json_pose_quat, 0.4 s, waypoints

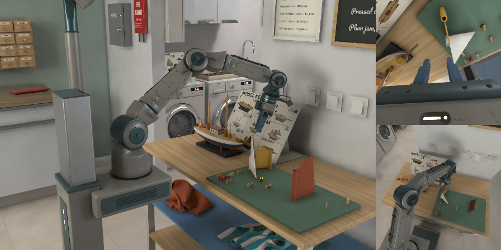R 616 -108 191, -24 16 -96, -56 -83 0, 34. Camera -511 -1269 671, 53 80 -28, 84 -55 0
{"arm": {"position": [0.616, -0.108, 0.191], "rotation": [0.043, -0.945, 0.291, 0.141], "gripper": 0.034}}

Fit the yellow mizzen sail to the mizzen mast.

{"arm": {"position": [0.618, -0.142, 0.163], "rotation": [0.021, -0.973, 0.207, 0.102]}}
